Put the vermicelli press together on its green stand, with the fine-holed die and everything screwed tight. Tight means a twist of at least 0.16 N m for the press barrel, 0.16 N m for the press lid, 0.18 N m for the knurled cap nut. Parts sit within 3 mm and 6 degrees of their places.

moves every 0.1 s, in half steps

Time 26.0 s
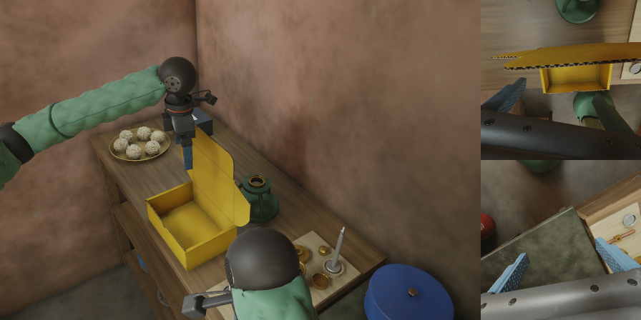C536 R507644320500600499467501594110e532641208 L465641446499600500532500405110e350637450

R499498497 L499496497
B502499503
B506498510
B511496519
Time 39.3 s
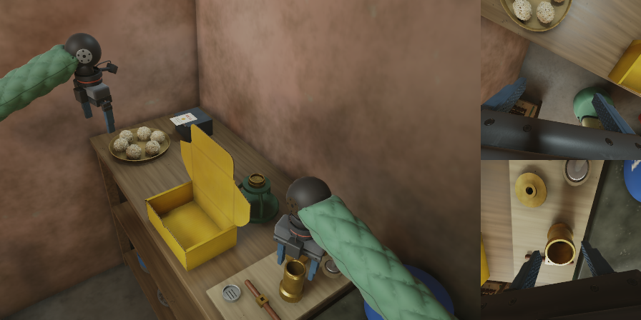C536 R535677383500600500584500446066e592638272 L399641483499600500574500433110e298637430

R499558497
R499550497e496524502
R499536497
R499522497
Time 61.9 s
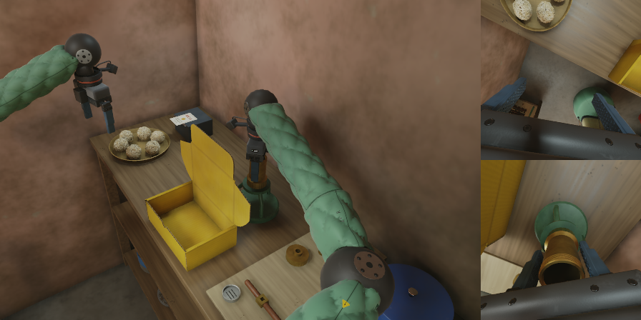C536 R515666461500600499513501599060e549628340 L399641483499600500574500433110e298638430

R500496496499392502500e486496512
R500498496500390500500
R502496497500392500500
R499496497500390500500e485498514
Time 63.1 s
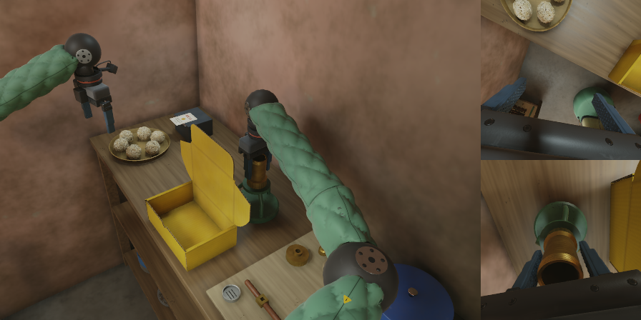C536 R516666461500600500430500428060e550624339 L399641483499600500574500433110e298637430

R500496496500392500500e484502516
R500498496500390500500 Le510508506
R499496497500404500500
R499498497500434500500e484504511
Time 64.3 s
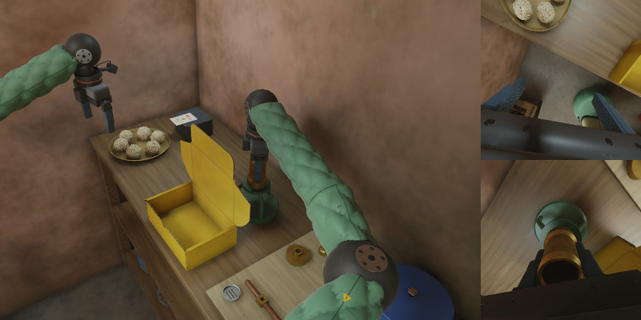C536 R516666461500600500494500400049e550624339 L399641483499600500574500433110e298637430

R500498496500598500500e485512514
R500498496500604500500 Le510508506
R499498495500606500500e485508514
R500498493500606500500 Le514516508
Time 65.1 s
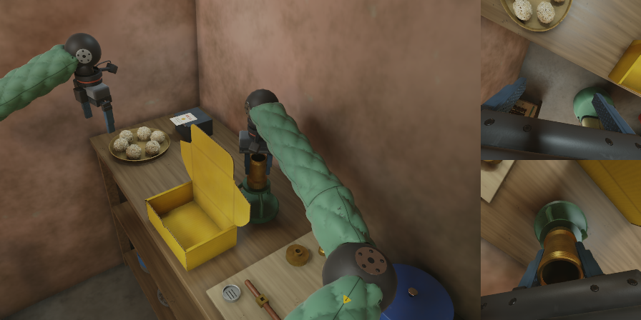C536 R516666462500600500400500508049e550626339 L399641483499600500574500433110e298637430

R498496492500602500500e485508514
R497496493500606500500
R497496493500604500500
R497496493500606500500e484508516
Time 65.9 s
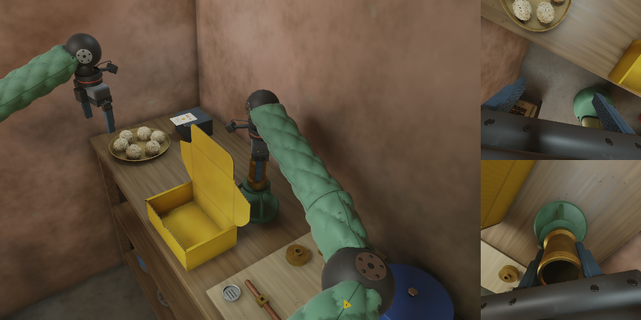C536 R516667462500600500512500599049e550628339 L400641483499600500574500433110e298637430

R494496494500596500500e481510517
R496496495500586500500e482514515
R496496495500570500500
R496496495500556500500
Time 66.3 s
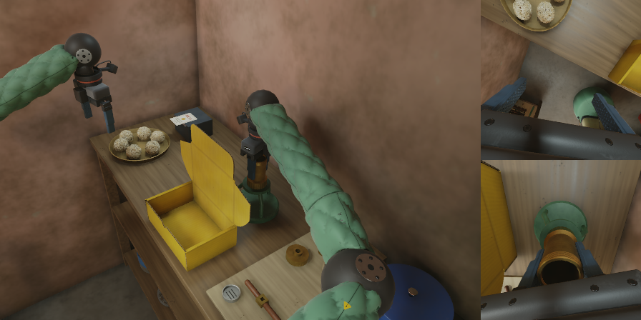C536 R516667461500600500569500573049e549629339 L399641483499600500574500433110e298637430

R495496497500544500500
R497496498500534500500
R497496498500522500500
hold
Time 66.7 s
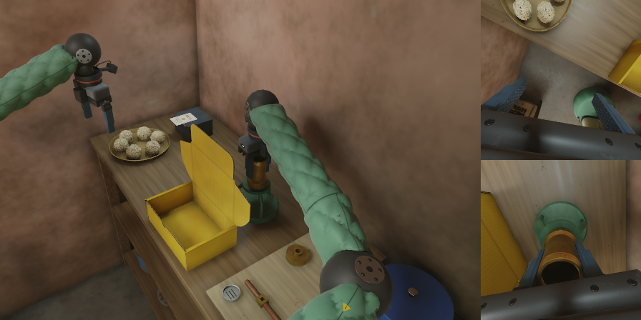C536 R516667461500600500584500554048e549630339 L399641483499600500574500433110e298637430

hold
R500496496500500500500
hold
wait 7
R500496496500500500514
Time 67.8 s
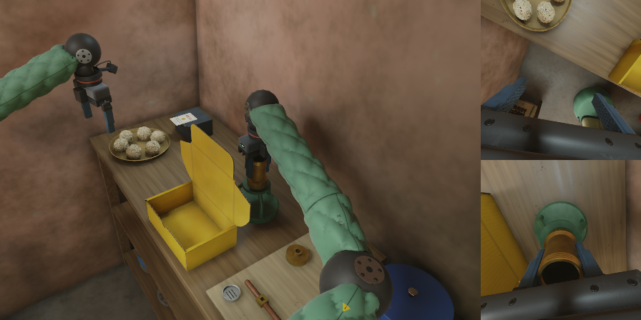C536 R516667461500600500584500554048e549630339 L399641483499600500574500433110e298637430

hold
hold
hold
R499488497500502500500
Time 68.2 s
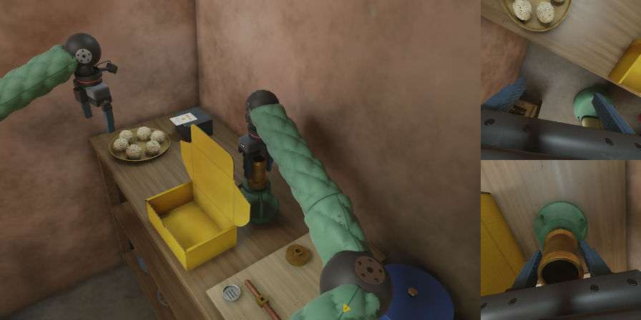C536 R516666461500600500584501554062e549630339 L399641483499600500574500433110e298637430

R497470498500504500500
R497450498
R498434499
R502428497
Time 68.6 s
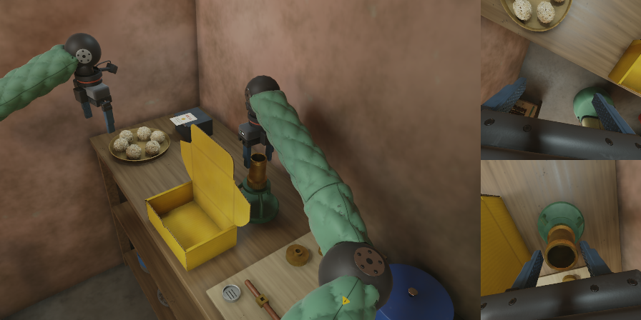C536 R516655461500600500585501553062e548626340 L399641483499600500574500433110e298637430

R504440493
R515454479500498500500e498478503
R532466454500496500500e526486480
R554472429500492500500e551488453
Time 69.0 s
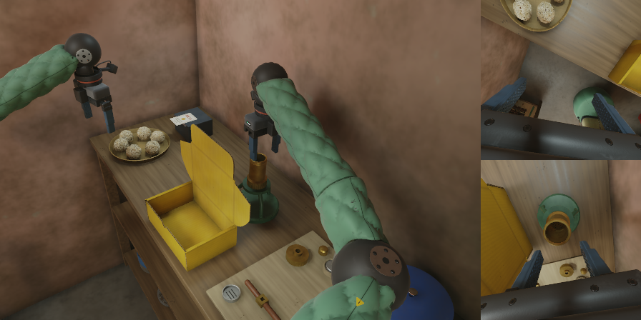C536 R521646455500600500584500555062e552620337 L399641483499600500574500433110e298637430

R567478412500488500500e567478435 Le510512506
R573480404499484502500e572474422
R580484396499484502500e574466411
R583496396499484502490e569482408
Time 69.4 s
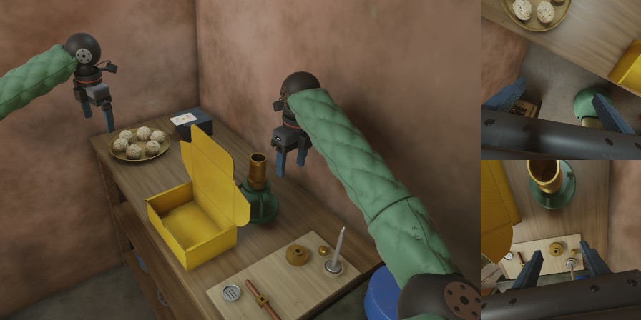C536 R537643434500600500577500564062e570614317 L399641483499600500574500433110e297637430

R580498396499484502500
R577504397499484502484
R574510400498484499500
R572514403498484499500e544516414
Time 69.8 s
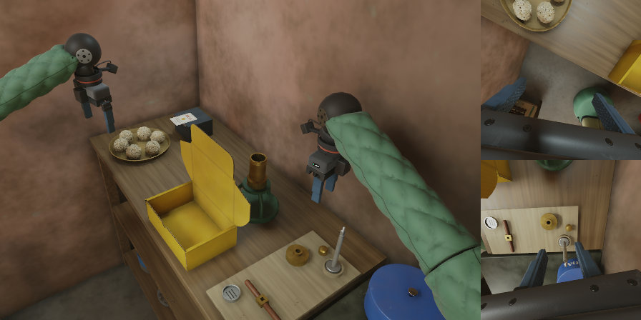C536 R553645412500600500569500573046e584616294 L400641483499600500574500433110e298637430

R562518416499486502500
R549522434499490502500
R528526461498494499500
R513522482498496499500
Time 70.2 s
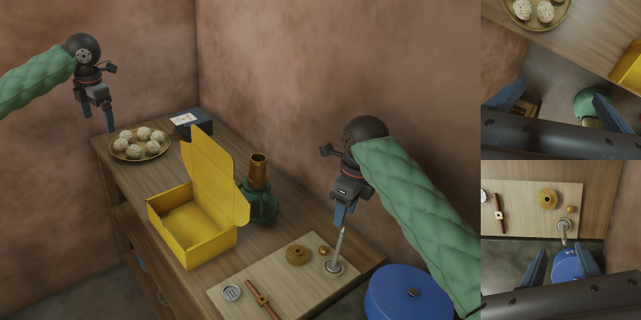C536 R562650400500600499563501577046e590619279 L399641483499600500574500433110e297637430

hold
hold
R500496496
hold
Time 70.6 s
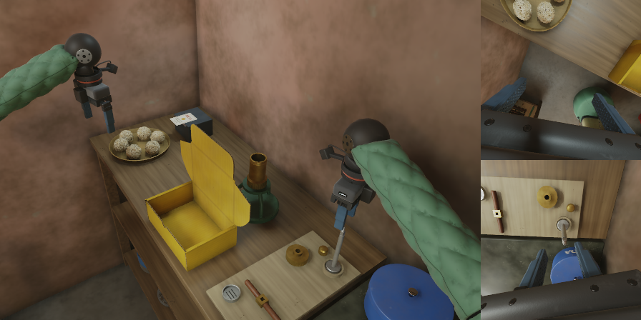C536 R563651399500600499563501578046e590620278 L399641483499600500574500433110e297637430

hold
R505518503502500501500
R509540508502500501489
R507556504502500501500
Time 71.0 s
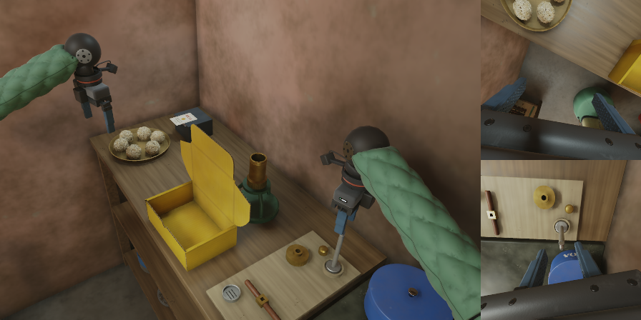C536 R564657401499600499563501578043e591622278 L399641483499600500574500433110e297637430

R503564499502500501481e500532504
R500564496
R500558496
R499542497
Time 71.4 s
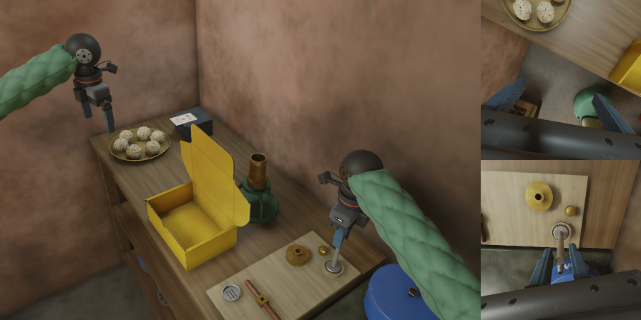C536 R564671401499600500563501578027e591629277 L399641483499600500574500433110e297637430

R499524497
R499508497
hold
hold
R501496498500500500473
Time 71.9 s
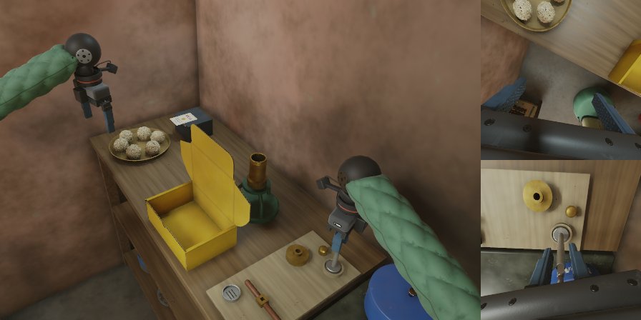C536 R564674401499600500563501578027e591631277 L399641483499600500574500433110e297637430

hold
hold
hold
hold
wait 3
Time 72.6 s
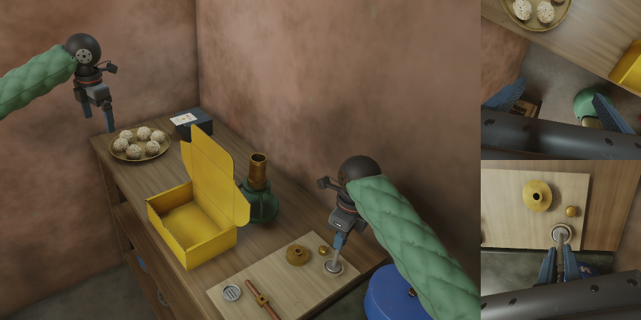C536 R564674401499600500563501578011e591631277 L399641483499600500574500433110e297637430

R498476496
R496454500
R489432510e492470530
R480418523e483462548
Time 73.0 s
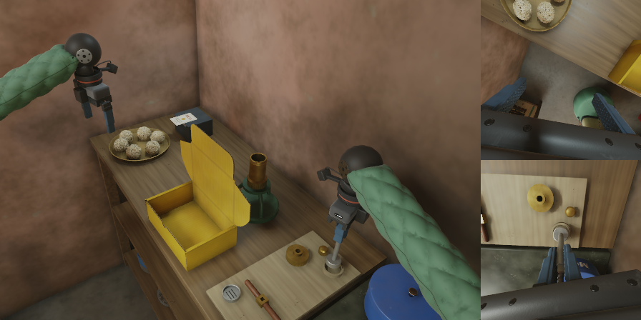C536 R563666402499600500563501578011e590627279 L399641483499600500574500433110e297637430

R462404545501498498500e473456570 Le515512509
R444400562e460454590
R433408574e451452599
R431416577500498500500
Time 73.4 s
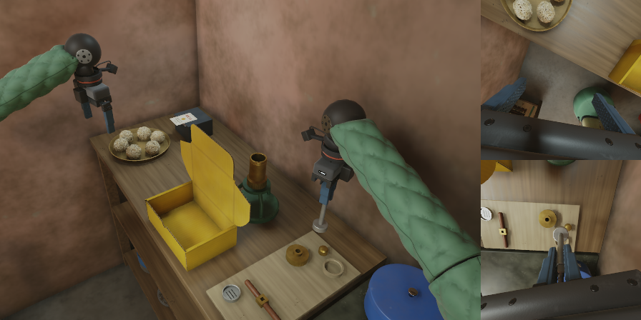C536 R552646415499600500562501578011e584616294 L399641483499600500574500433110e298637430

R429420581e434446603
R428422585503498499500e425426602
R426428586e418434598
R424436585501498498500e409456602
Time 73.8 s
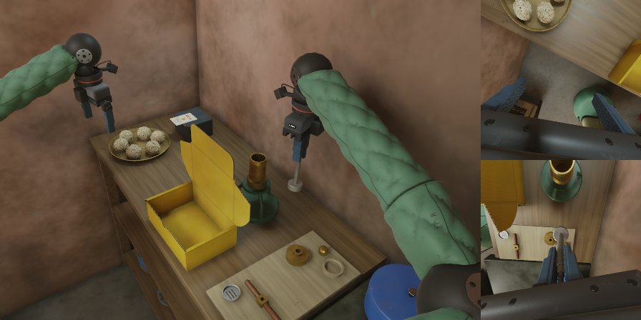C536 R536629435500600500561500579011e569601314 L399641483499600500574500433110e298637430

R422442588e399472607
R424450590e393476602
R431470577503498499500e400484590
R444492562e415500573
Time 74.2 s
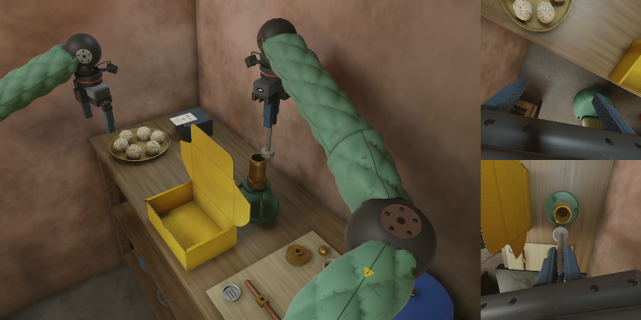C536 R519620455500600499560501580011e549594334 L399641483499600500574500433110e298637430

R471512536e444514551
R488524516e467520532
R499518502
R499504497
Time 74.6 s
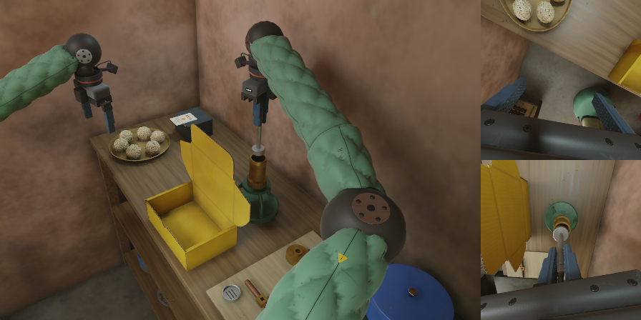C536 R515624461500600500560500580011e544595339 L400641483499600500574500433110e298637430

hold
hold
hold
R502496497
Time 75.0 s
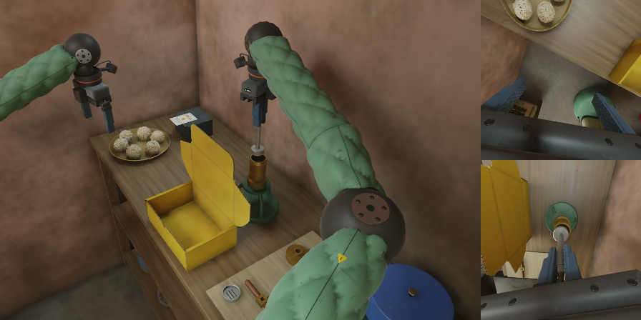C536 R515624461500600500560500580011e544595339 L399641483499600500574500433110e298637430

R503496495
R504496493
hold
hold
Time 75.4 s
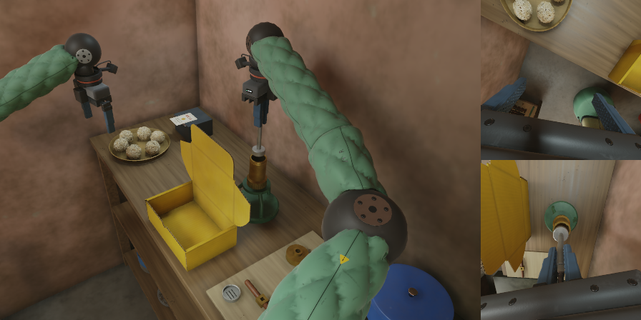C536 R515624461500600500560500580011e545596339 L399641483499600500574500433110e298637430

hold
R500506500 Le503492502
R502516501499500502500
R501518498
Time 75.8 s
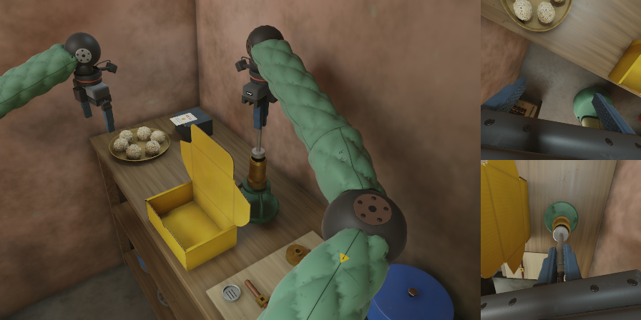C536 R515627461499600499560501580011e545596339 L399641483499600500574500433110e297635430

R501516498
R499514497
R498516496
R499518495
